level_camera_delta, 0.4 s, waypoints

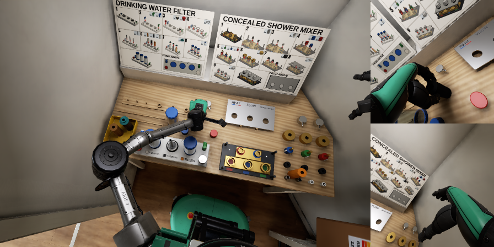R 483 558 267, 6 98 20, 25 -21 95, 96, tips 15 -12 123, 21 106 124, 4 106 125, -13 107 122, -28 104 102. L 64 931 357, 0 100 0, -19 -1 -98, 30, tips 15 -24 124, 23 -69 125, 6 -69 125, -10 -40 63, -21 -39 57. Base. Camera 1023, -1 95 32, 100 1 0

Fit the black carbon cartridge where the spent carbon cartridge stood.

R500500500 L497452500500500500485t501489498i500506499m500506499r500500495l500500497 B500500500
